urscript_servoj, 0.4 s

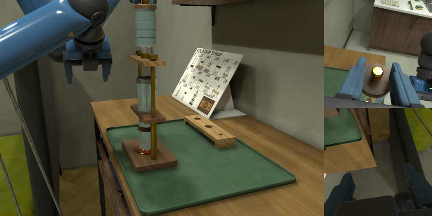R joints -2 -23 141 47 -109 111, 271 -54 254, -1 69 -72, -100 -1 0, 80. L joints -13 16 127 64 -102 144, 425 -69 449, 0 -91 -42, -100 0 0, 38. Torso joints 845. Base. Camera 213 -787 378, 32 90 -29, 94 -34 0
servoj([-0.0350, -0.3972, 2.4529, 0.8195, -1.8968, 1.9393]) # right
rq_move(39) # right
servoj([-0.2339, 0.2798, 2.2245, 1.1257, -1.7842, 2.5053]) # left
rq_move(151) # left
set_torso([0.845])
set_base([0.000, 0.000, 0.0000])

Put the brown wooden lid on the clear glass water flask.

servoj([-0.0107, -0.4224, 2.4457, 0.7953, -1.8895, 1.8964]) # right
rq_move(66) # right
servoj([-0.1942, 0.2832, 2.2413, 1.1601, -1.8135, 2.5142]) # left
set_base([0.000, 0.000, 0.0001])
